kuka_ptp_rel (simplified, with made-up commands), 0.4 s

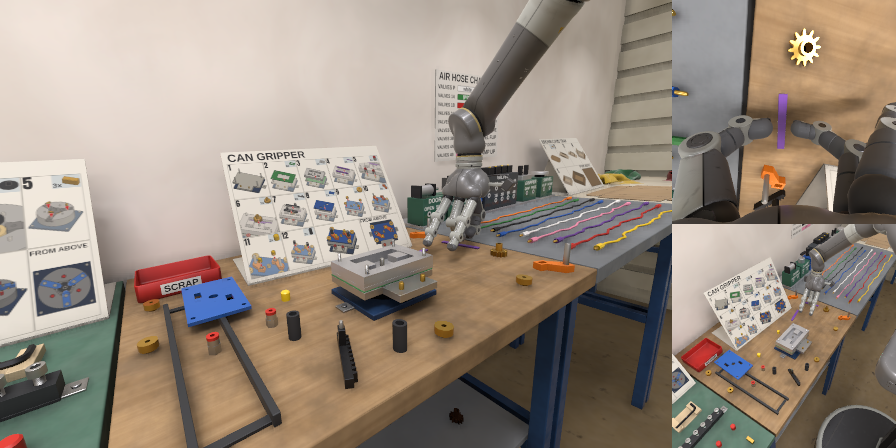R joints 43 64 23 76 -41 55 -129, 631 -301 21, -1 4 -100, -20 98 4, 22, tips 0 -26 157, 30 125 157, 0 19 159, -30 122 158. Torso joints 880. Base. Camera 153 340 241, 85 -48 -22, -50 -86 -6

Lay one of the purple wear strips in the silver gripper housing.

PTP_REL {A1 -0.23, A2 1.44, A3 -0.36, A4 -0.56, A5 -0.06, A6 -1.07, A7 0.42}
GRIP(22.3)
SET_thumb({thumb_x 0.0, thumb_y 1.3, thumb_z 0.1})
SET_index({index_x 0.0, index_y 2.2, index_z -1.9})
SET_middle({middle_x 0.0, middle_y 3.3, middle_z 1.7})
SET_ring({ring_x 0.0, ring_y 2.1, ring_z -1.3})
